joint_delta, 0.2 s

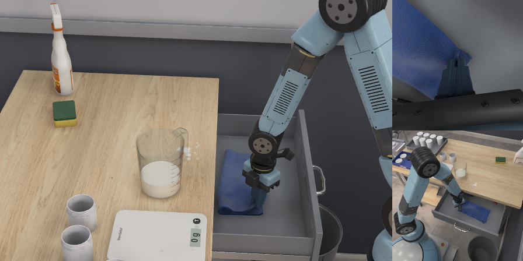R joints 44 27 9 138 -21 14 -60, 508 -253 788, 2 -3 -100, -71 71 -4, 4. Camera 635 1134 1990, 3 -82 -57, -100 -5 2

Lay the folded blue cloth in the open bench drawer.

R513506520487521529484496
